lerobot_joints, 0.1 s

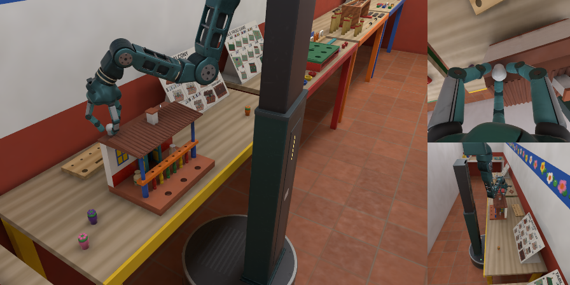R joints -57 11 106 -13 -79 -162, 329 333 239, 0 -1 -100, -80 -60 0, 33, tips 0 -25 152, 21 12 152, -21 12 152. Torso joints 836. Base. Camera -396 1035 774, 39 -76 -53, -89 -46 0
{"j1.pos": -56.7, "j2.pos": 11.2, "j3.pos": 105.9, "j4.pos": -13.1, "j5.pos": -79.4, "j6.pos": -162.4, "grip.pos": 22, "thumb_x.pos": 0.0, "thumb_y.pos": -24.8, "thumb_z.pos": 152.2, "index_x.pos": 21.4, "index_y.pos": 12.4, "index_z.pos": 152.4, "middle_x.pos": -21.3, "middle_y.pos": 12.3, "middle_z.pos": 152.4, "t1.pos": 835.7, "forward.pos": 0.0, "left.pos": 0.0, "turn_left.pos": 0.0}

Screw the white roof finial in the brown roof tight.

{"j1.pos": -56.7, "j2.pos": 11.1, "j3.pos": 106.0, "j4.pos": -13.1, "j5.pos": -79.3, "j6.pos": -162.4, "grip.pos": 20, "thumb_x.pos": 0.0, "thumb_y.pos": -22.8, "thumb_z.pos": 152.2, "index_x.pos": 19.4, "index_y.pos": 11.4, "index_z.pos": 152.4, "middle_x.pos": -19.2, "middle_y.pos": 11.3, "middle_z.pos": 152.4, "t1.pos": 835.7, "forward.pos": -0.1, "left.pos": 0.0, "turn_left.pos": 0.0}
